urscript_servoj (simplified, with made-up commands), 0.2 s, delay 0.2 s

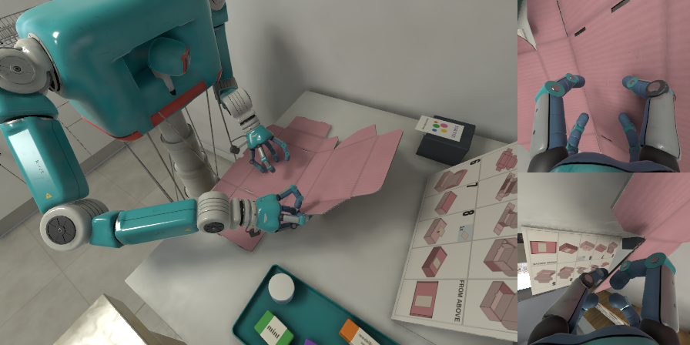R joints 34 30 -42 86 46 -21 -46, 593 -80 101, 68 65 -33, -31 67 67, 6, tips 0 0 123, 19 0 91, 0 19 91, -19 0 91. L joints 2 -4 -37 114 -19 -80 67, 404 57 35, 63 -13 -76, -67 -59 -45, 72, tips 0 42 123, 43 0 123, 0 -43 123, -42 0 123. Torso joints 502. Base. Camera 720 -349 605, -45 47 -76, 80 59 -11
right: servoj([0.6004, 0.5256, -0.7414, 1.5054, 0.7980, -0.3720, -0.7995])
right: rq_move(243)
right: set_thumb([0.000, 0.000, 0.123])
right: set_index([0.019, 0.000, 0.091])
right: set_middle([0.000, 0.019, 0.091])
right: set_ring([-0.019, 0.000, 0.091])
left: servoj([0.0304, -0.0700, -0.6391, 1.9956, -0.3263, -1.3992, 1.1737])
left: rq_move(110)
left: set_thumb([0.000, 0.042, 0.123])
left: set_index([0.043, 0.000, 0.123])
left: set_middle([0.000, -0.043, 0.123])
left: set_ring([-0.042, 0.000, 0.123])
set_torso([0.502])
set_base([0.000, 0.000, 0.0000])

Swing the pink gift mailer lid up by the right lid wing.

right: servoj([0.5915, 0.5495, -0.7568, 1.5383, 0.7747, -0.3366, -0.8345])
right: rq_move(255)
right: set_thumb([0.000, 0.004, 0.121])
right: set_index([0.019, 0.000, 0.092])
right: set_ring([-0.020, 0.000, 0.090])
left: servoj([0.0237, -0.0638, -0.6421, 1.9833, -0.3303, -1.3825, 1.1798])
left: rq_move(87)
left: set_thumb([0.000, 0.054, 0.124])
left: set_ring([-0.053, 0.000, 0.123])
